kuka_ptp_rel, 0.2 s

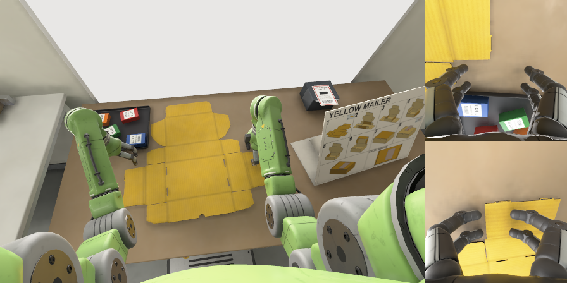R joints 4 -14 49 66 125 141 -60, 438 -224 747, -14 0 -99, -99 -2 14, 44, tips 18 -30 131, 18 30 130, -18 30 130, -18 -30 130. L joints 15 -1 28 84 57 -144 -47, 473 300 773, 0 -1 -100, -2 100 -1, 99, tips 18 58 146, 18 -57 147, -18 -57 147, -18 57 147. Torso joints 666. Base. Camera 98 -8 1496, 49 -7 -87, -13 -99 0

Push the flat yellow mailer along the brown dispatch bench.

R: PTP_REL {A1 -0.06, A2 0.16, A3 -0.81, A4 0.21, A5 0.65, A6 -0.88, A7 0.72}
R: GRIP(44.3)
L: PTP_REL {A1 1.03, A2 0.91, A3 -1.66, A4 -0.32, A5 -1.67, A6 2.21, A7 -2.71}
L: GRIP(98.5)
